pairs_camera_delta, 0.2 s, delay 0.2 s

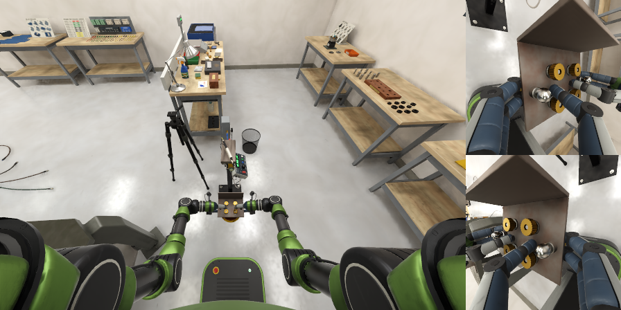R 37 331 959, -62 38 69, 79 32 53, 24, tips 0 -19 146, 12 26 149, -12 18 147. L -62 330 955, 61 34 72, 79 -33 -51, 23, tips 0 18 145, 12 -26 148, -12 -18 147. Base. Head 0 52. Camera 969, 0 -62 -79

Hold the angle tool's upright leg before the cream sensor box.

R: position x=-1 y=-3 z=+0 rotation rx=+0.2 ry=+0.4 rz=-0.8 grip=-15 thumb thumb_x=+0 thumb_y=+1 thumb_z=+0 index index_x=+0 index_y=-9 index_z=-2 middle middle_x=+0 middle_y=-6 middle_z=-1 | L: position x=+1 y=-2 z=+0 rotation rx=+0.2 ry=-0.5 rz=+0.7 grip=-15 thumb thumb_x=+0 thumb_y=+0 thumb_z=+0 index index_x=+0 index_y=+9 index_z=-2 middle middle_x=+0 middle_y=+9 middle_z=-2 | base forward=-1 left=+0 turn_left=+0.0 | head pan=-0.1 tilt=+0.0
